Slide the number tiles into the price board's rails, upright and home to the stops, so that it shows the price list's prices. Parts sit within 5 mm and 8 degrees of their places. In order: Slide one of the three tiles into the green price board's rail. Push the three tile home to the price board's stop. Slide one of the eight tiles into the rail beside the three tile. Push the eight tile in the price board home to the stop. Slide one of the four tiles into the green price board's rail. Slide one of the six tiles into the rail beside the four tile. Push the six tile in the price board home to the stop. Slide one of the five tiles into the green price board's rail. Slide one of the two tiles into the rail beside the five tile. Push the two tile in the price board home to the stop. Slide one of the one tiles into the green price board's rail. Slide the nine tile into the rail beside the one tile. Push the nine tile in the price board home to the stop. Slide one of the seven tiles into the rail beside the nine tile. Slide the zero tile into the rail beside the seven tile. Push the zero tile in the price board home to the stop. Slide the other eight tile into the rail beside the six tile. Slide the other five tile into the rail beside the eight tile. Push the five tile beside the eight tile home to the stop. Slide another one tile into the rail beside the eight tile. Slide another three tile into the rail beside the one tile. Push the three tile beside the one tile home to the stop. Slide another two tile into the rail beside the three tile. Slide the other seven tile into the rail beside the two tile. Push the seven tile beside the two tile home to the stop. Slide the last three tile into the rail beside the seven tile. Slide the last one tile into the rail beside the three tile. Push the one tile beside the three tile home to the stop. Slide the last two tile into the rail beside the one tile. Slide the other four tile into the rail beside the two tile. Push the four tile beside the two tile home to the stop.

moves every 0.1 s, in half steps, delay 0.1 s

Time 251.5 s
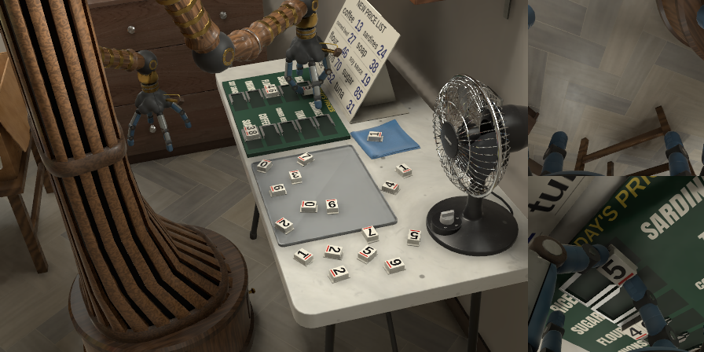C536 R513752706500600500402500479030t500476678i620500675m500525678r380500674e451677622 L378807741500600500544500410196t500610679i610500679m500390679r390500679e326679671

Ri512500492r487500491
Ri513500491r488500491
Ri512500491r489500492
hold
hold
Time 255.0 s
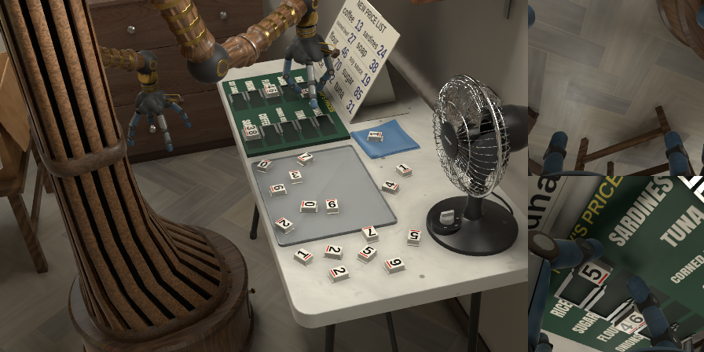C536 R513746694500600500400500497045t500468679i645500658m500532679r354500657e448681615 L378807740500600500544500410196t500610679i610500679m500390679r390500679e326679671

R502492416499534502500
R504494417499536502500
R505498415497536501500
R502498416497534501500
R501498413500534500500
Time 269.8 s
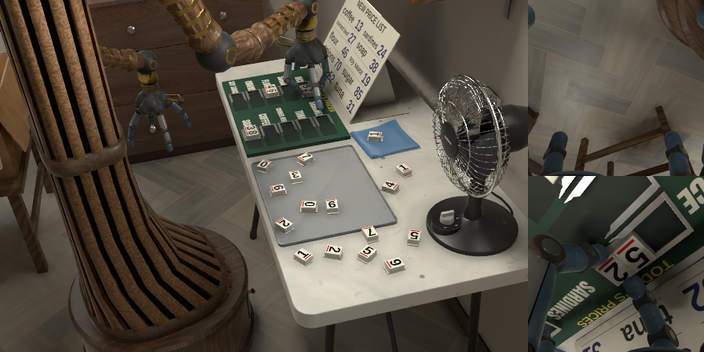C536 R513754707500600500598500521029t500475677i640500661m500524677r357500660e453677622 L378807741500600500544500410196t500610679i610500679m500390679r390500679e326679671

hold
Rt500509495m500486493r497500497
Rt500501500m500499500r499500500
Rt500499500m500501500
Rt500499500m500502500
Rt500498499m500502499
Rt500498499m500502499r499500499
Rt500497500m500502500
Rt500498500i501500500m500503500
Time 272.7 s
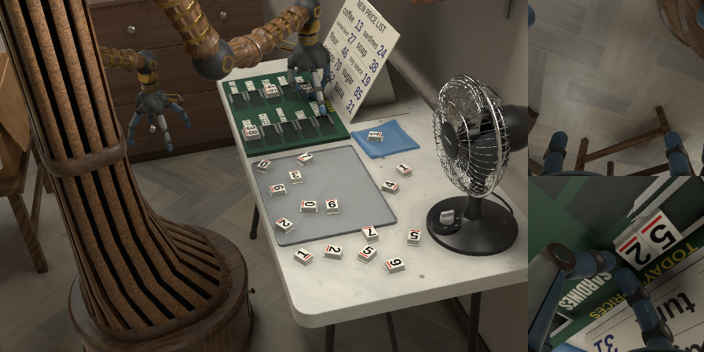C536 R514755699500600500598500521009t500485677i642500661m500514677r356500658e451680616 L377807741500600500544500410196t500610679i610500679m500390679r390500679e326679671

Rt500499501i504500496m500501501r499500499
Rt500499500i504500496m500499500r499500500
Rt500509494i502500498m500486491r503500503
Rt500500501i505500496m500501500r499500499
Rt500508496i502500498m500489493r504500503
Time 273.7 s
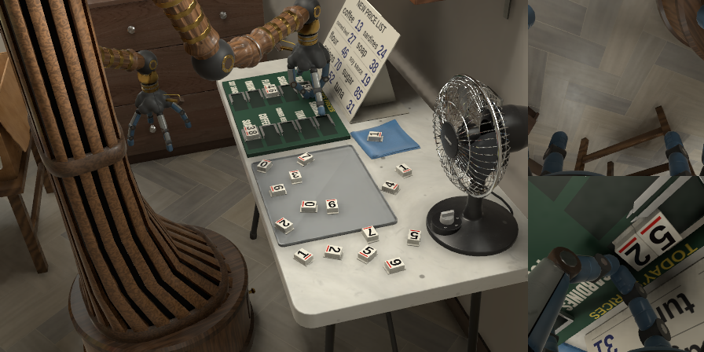C536 R514755700500600500598500521000t500490676i640500663m500506674r361500664e451680617 L378807741500600500544500410196t500610679i610500679m500390679r390500679e326679671

R495498517t500515490i494500505m500481486r505500504
R494498519t500513492i494500505m500483488r506500505
R494498519t500509494i496500503m500487491r505500503
R496498520i496500503m500487492r504500503
R496498520r504500502
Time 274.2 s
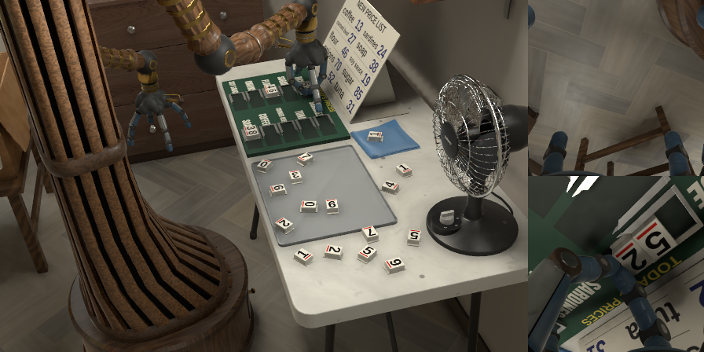C536 R513754706500600500598500521000t500491676i632500669m500505674r369500669e452678621 L378807741500600500544500410196t500610679i610500679m500390679r390500679e326679671

R494498519r506500503
R493496516t500495503i515500487m500508505r486500488
R494496513t500499500i514500488m500501501r482500486
R498498510t500506497i508500493m500493496r484500489
R499498506t500510495i492500506m500487492r497500498
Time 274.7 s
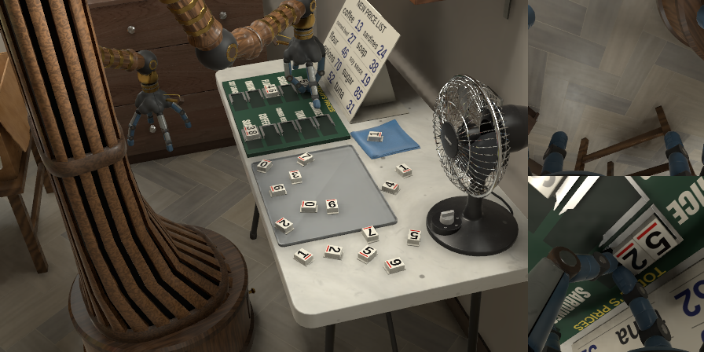C536 R512754711500600500598500521000t500490676i642500661m500507675r362500665e453676624 L377807741500600500544500410196t500610679i610500679m500390679r390500679e326679671

Rt500506497i492500506m500492495r504500503
Rt500503498i492500506m500495497r508500506
Rt500502499i492500505m501496498r507500505
Ri492500505m501497498r505500503
R499496497t500501499i492500505m501498499r503500502
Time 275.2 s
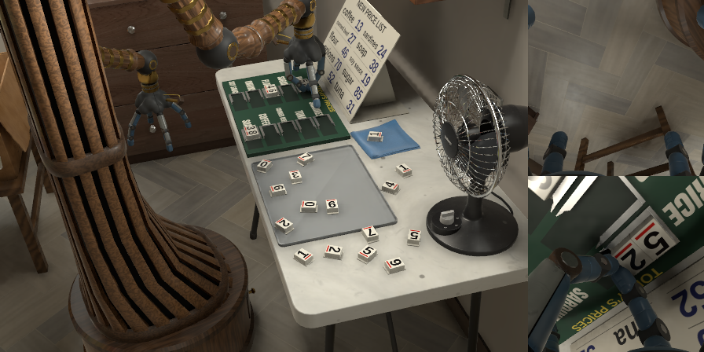C536 R512754711500600500598500521000t500491676i629500670m500507675r369500670e453676625 L378807740500600500544500410196t500610679i610500679m500390679r390500679e326679671

R500494496t500501500i492500505m500499500r503500502
R499490493t500500501i493500504m501500500r503500502
R499484493i498500501r500500499
R500482496t500496502i517500489m500506503r486500490
R500486496
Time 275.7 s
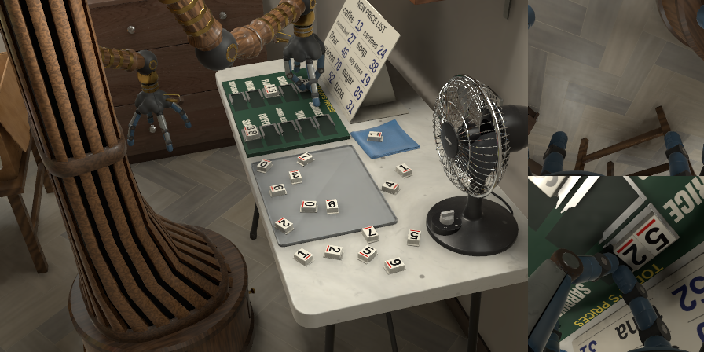C536 R512751710500600500598500521000t500490678i625500673m500509676r369500669e453676624 L377807741500600500544500410196t500610679i610500679m500390679r390500679e326679671

R499490497t500497501i516500489r487500490
Ri512500490m500502501
Ri508500493r495500496
hold
Rr495500496
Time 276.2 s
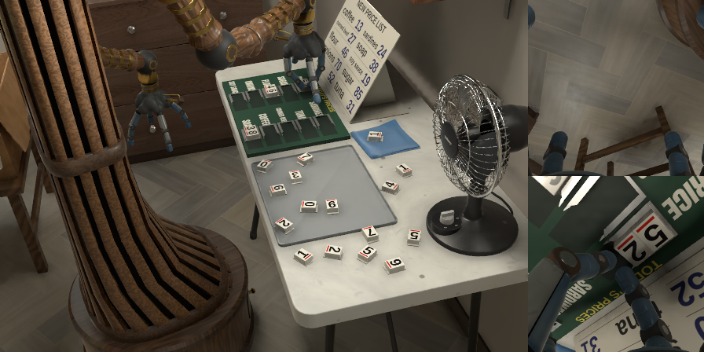C536 R511750710500600500598500521007t500487679i645500658m500513679r358500661e453676624 L377807741500600500544500410196t500610679i610500679m500390679r390500679e326679671

R500494496t500494500m500506500
R499488493500498500500t500489500m500511500
R498484479t500486500m500514500r499500498
R496482459500496500500
R495484437500494500500r497500497
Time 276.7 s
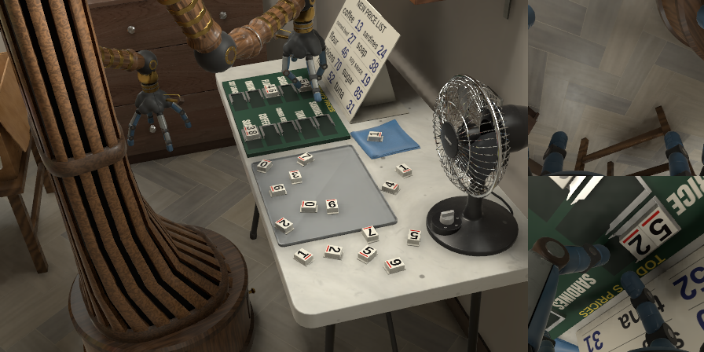C536 R511748707500600500598500522029t500475679i646500657m500524678r357500660e452677622 L378807741500600500544500410196t500610679i610500679m500390679r390500679e326679671

R494486421500494500500
R493488407500494500500
R494490399499492502500
R496494395497492501500r495500496
R496496395498492499500
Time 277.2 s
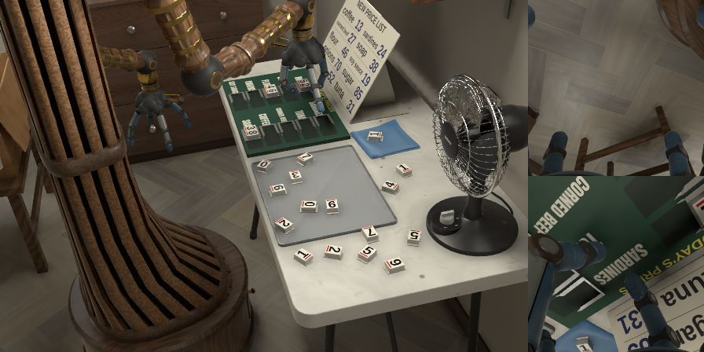C536 R510744681500600501595499530036t500472679i646500657m500528679r356500660e442686602 L377807740500600500544500410196t500610679i610500679m500390679r390500679e326679671

R496498395498492499500r497500497
R493496396497492501500
R493498398499492502500r501500501
R491502397499492502500
R493504396497492501500
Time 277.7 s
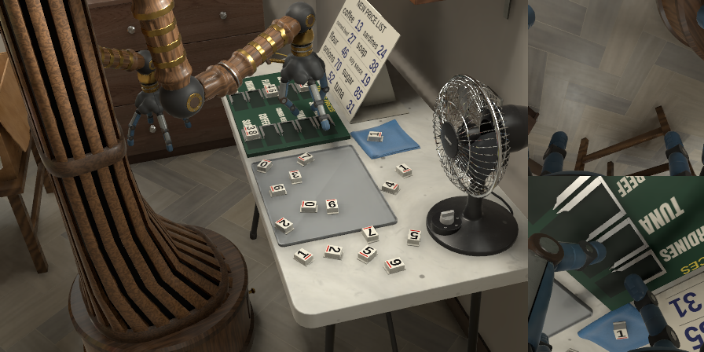C536 R508743656500600501593499537036t500472679i646500657m500528679r354500657e433689588 L377807740500600500544500410196t500610679i610500679m500390679r390500679e326679671

R498502396498492499500
R497500398498492499500
R497500398497492501500
R496500400497492501500
R494500401500492500500
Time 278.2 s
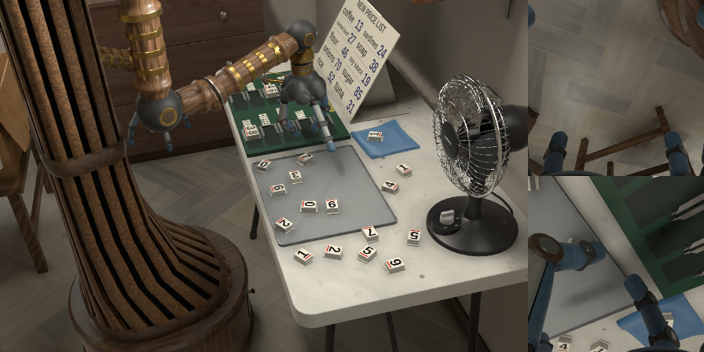C536 R507744625500600500589500545036t500472679i646500657m500528679r354500658e419689572 L378807740500600500544500410196t500610679i610500679m500390679r390500679e326679671

R490502399500492500500
R491504397498492499500
R493502398498492499500e466492463
R493500398498492499500
R491500397500492500500
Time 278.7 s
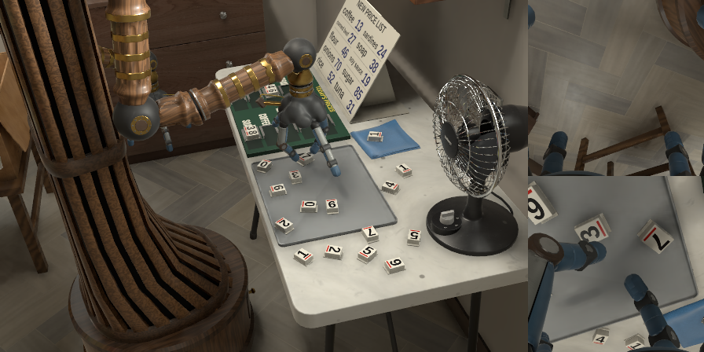C536 R506744600500600501586499552036t500472679i646500657m500528679r354500658e410687564 L378807740500600500544500410196t500610679i610500679m500390679r390500679e326679671

R493500396500492500500
R493504398497492501500
R490508399497492501500
R490508399498492499500
R494508401498492499500
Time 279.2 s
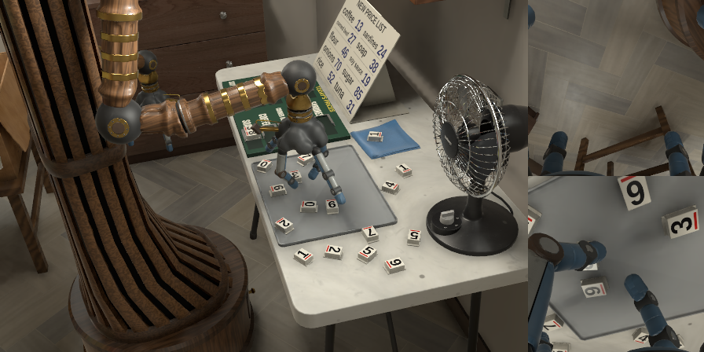C536 R503746569500600501580500559036t500472679i646500657m500528679r354500658e401684556 L378807740500600500544500410196t500610679i610500679m500390679r390500679e326679671

R493508403498492499500
R491506402500492500500
R492508400498492499500e493494482
R496510400498492499500
R498510401498492499500
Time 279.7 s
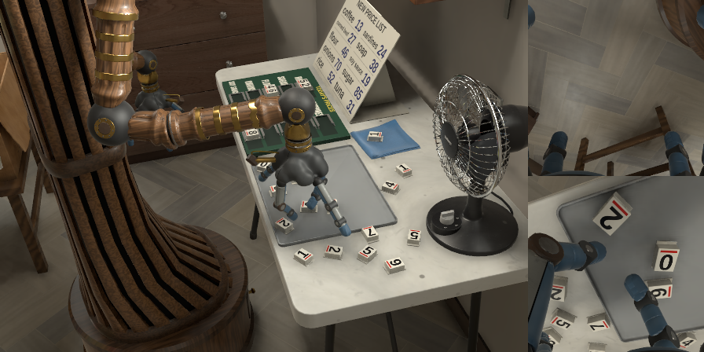C536 R502748544500600501576500565036t500472679i646500657m500528679r354500658e398683553 L378807740500600500544500410196t500610679i610500679m500390679r390500679e326679671

R496512404498492499500
R494514414498494499500
R493514431498496499500
R495514452498496499500
R499514473
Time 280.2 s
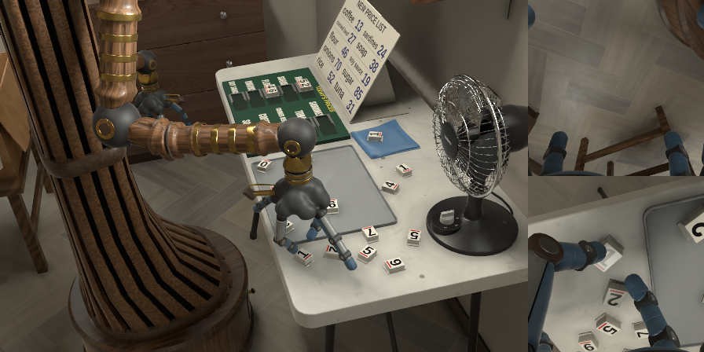C536 R500752521500600501571499570036t500472679i646500657m500528679r354500658e402684551 L378807740500600500544500410196t500610679i610500679m500390679r390500679e326679671

R500510489
hold
R499500502498500499500
hold
hold
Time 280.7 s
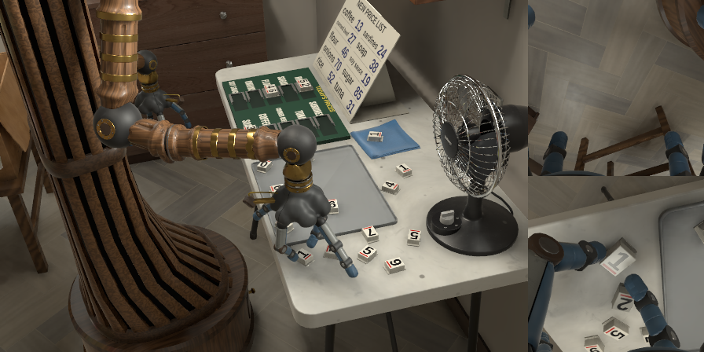C536 R500754518500600500571500571036t500472679i646500657m500528679r354500658e402684551 L378807740500600500544500410196t500610679i610500679m500390679r390500679e326679671

hold
hold
R499500502
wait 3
R499504502
R501510503
R502514501
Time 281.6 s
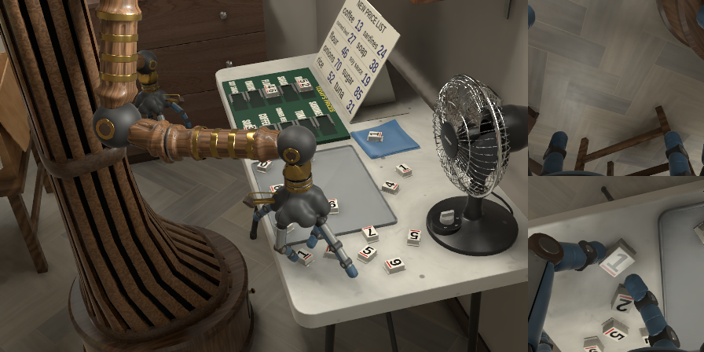C536 R500755518500600500571500571036t500472679i646500657m500528679r354500658e402684551 L377807740500600500544500410196t500610679i610500679m500390679r390500679e326679671

R502514501
R501514503500498500500
R499512502
R500506500
hold
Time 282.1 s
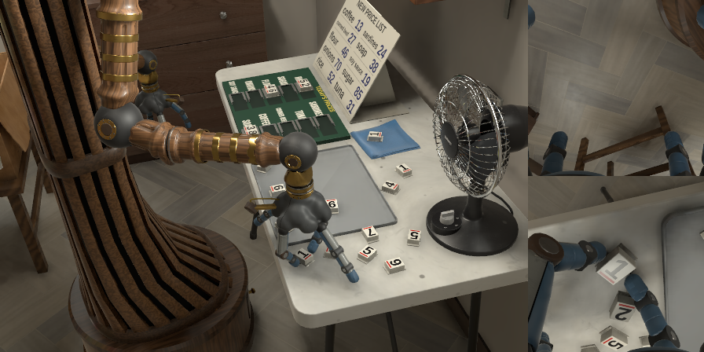C536 R501759519500600500570500571036t500472679i646500657m500528679r354500658e403684551 L378807740500600500544500410196t500610679i610500679m500390679r390500679e326679671

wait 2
Rt500505500m500495500
hold
Rt500505500m500495500
Rt500507497i498500502m500489495r502500502
Rt500501500i501500500m500499500r500500499
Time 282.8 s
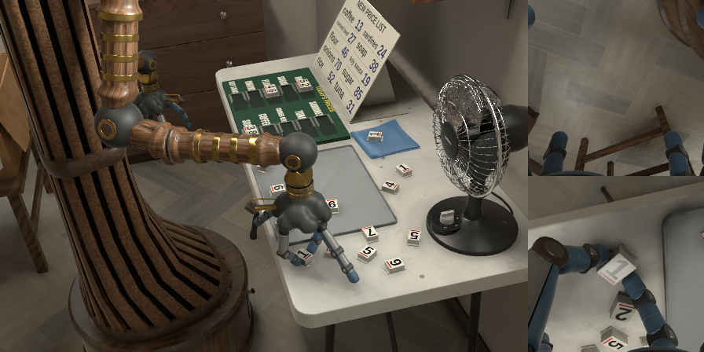C536 R501759519500600500570500571027t500477679i646500657m500523679r354500658e403684551 L378807740500600500544500410196t500610679i610500679m500390679r390500679e326679671

Rt500504498i498500502m500494497r501500501
Rt500508496i493500506m500489495r504500504
Rt500510495m500486493r507500505
R499494502i492500506m500487494r509500507
R499486502t500508496i492500506m500488494r508500506
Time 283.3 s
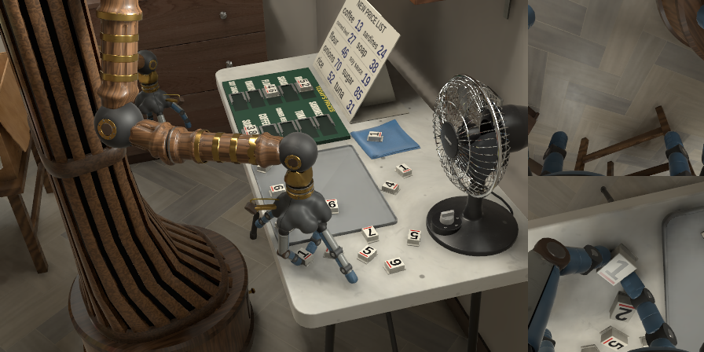C536 R501758519500600500570500571023t500478678i640500663m500521678r362500664e403684551 L378807740500600500544500410196t500610679i610500679m500390679r390500679e326679671

R499480502i492500506m500489494r508500505
R498476499t500507497i492500505m500490495r508500505
R495474511500504500500t500506497i492500505m500491496r508500505
R491474531500512500500i492500505r508500505
R486476555500518500500i492500505m500492496r508500505
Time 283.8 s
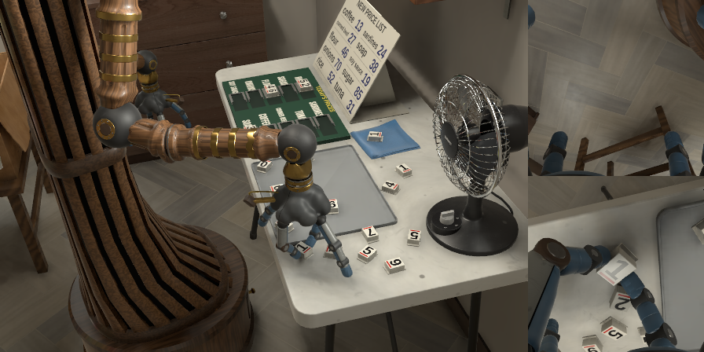C536 R500753520500600500571500570023t500478678i629500670m500521678r372500671e402684551 L378807740500600500544500410196t500610679i610500679m500390679r390500679e326679671

R481480577500526500500t500505497i492500504m500493496r506500503
R477484592502532501500t500505498m500493497r503500501
R474486598502534501500t500504498
R473488600502534501500t500507497i498500501m500490495r502500500
R474492598502534501500i498500501r503500501
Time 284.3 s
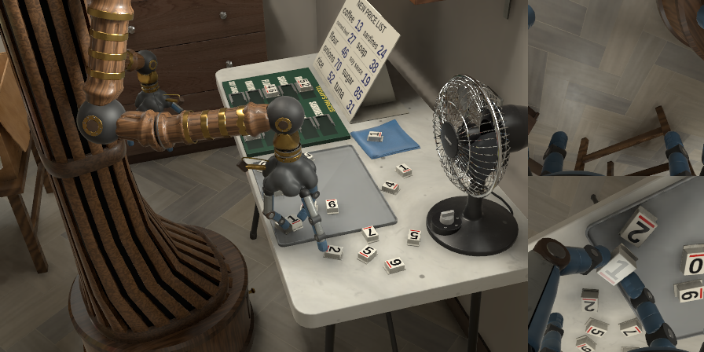C536 R495748544501600499588500547024t500478678i619500676m500522678r380500675e390681555 L377807740500600500544500410196t500610679i610500679m500390679r390500679e326679671

R476492599502534501500t500506497i497500501m500492496r503500501
R477492601502534501500t500505498m500493497
R477492601504534502500i500500499m500494497r500500501
R476494599504534502500t500504498i503500499r498500499
R477496597502534501500i505500498m500495498r496500498
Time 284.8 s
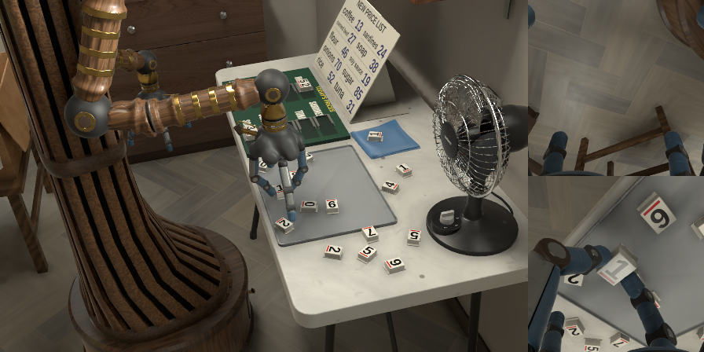C536 R489746569501600499598499518024t500478679i616500677m500521678r383500676e385680559 L377807740500600500544500410196t500610679i610500679m500390679r390500679e326679671

R476498599502534501500t500503498i507500497m500496498r494500497
R476500599502534501500t500503499i508500496r492500496
R478500600502534501500i508500496m500496498r492500496
R477498601502536501500t500504498m500495497
R475498601502536501500i502500499m500495498r498500499
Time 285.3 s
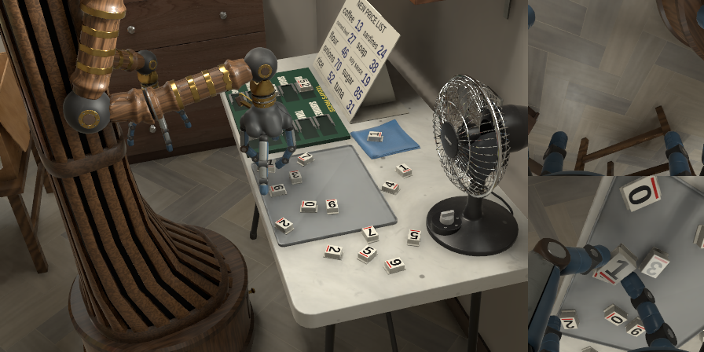C536 R481745599501600499598499481024t500478679i627500672m500522678r374500672e383681566 L377807740500600500544500410196t500610679i610500679m500390679r390500679e326679671

R474498598502534501500t500503498i501500499m500496498r499500499
R476496599502534501500t500504498m500494497r499500499
R476494599502534501500t500505498i498500501m500492497r502500501
R478496600502534501500t500506497i494500503m500491496r506500503
R478498600503534499500t500507497i492500504m500490495r508500504e536512512
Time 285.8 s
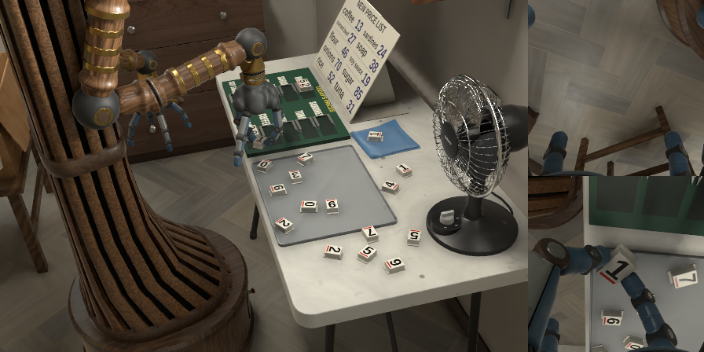C536 R475744624500600499588499452024t500478678i628500671m500522678r372500671e387683571 L377807740500600500544500410196t500610679i610500679m500390679r390500679e326679671

R477500601503534499500t500506497i492500504m500491496r508500504
R473504600504534502500t500504498m500493497
R476504599502534501500i499500501m500494497r501500501
R476504599502534501500t500503499i503500499m500495498r497500499
R475506596504534502500i506500497m500496498r494500497
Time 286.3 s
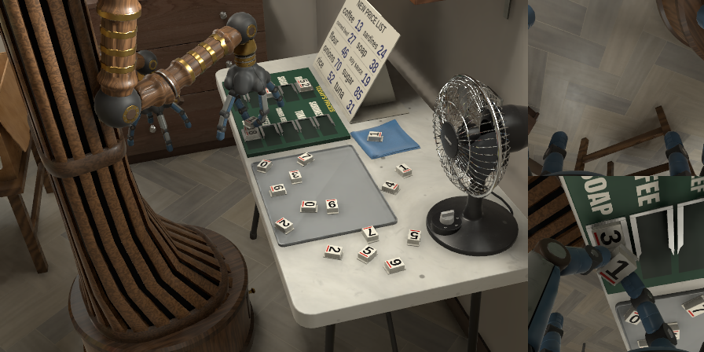C536 R468745655501600498564498423024t500478678i619500675m500522679r381500675e401687579 L377807740500600500544500410196t500610679i610500679m500390679r390500679e326679671

R473508595504534500500t500502499i507500496r493500496
R474508598504534500500i508500495m500497499r492500495
R477508597504534502500t500502499i509500495m500498499r491500495
R479510591504532502500t500501499i509500495r491500495
R482512580504528502500i508500495m500499499r493500495
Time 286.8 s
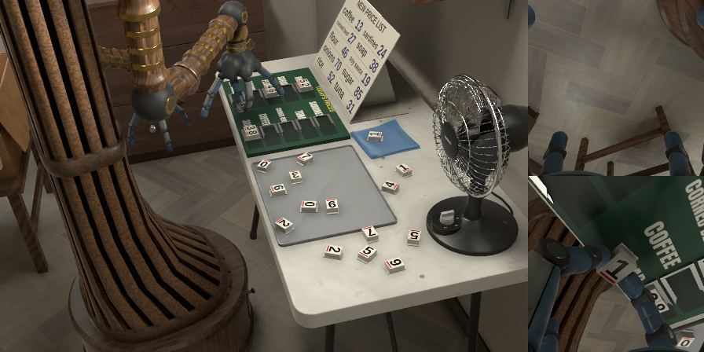C536 R461747682501600498535498407025t500478679i631500669m500522679r369500669e425689588 L377807741500600500544500410196t500610679i610500679m500390679r390500679e326679671

R485516563504522502500i505500496r495500496
R489516539505514502500t500503499m500496498
R495516515505506502500t500506497i498500501m500491496r502500501
R497512503t500509496i492500505m500487494r508500505
hold
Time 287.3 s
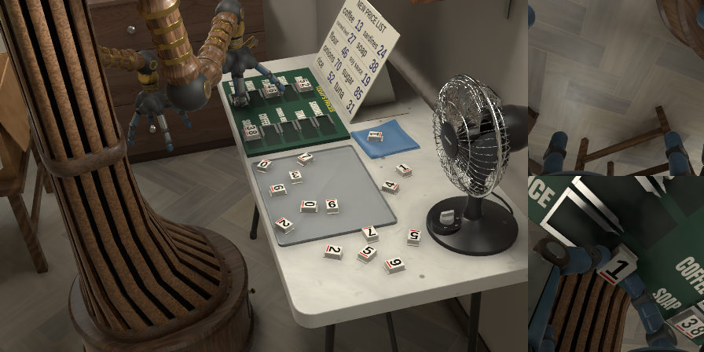C536 R459752694501600499521499402024t500478678i637500665m500522678r364500665e436688593 L378807741500600500544500410196t500610679i610500679m500390679r390500679e326679671

Rt500507497i492500505m500489495r508500505
Rt500506497i492500505m500491496r508500505
Rt500505497i492500505m500492496r508500505
Rt500504498i492500504m500494497r508500504
Rt500503499i497500502m500496498r503500502
